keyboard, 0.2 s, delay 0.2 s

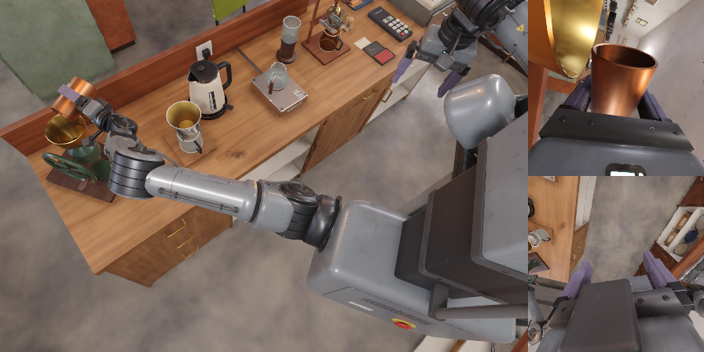R 392 524 489, 0 100 0, 94 0 -34, 94. L -533 822 629, -84 -2 54, -7 -99 -15, 74. Base. Camera 1206, 7 90 42, 100 -8 0

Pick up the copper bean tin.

L> a1 s1 i1 x6
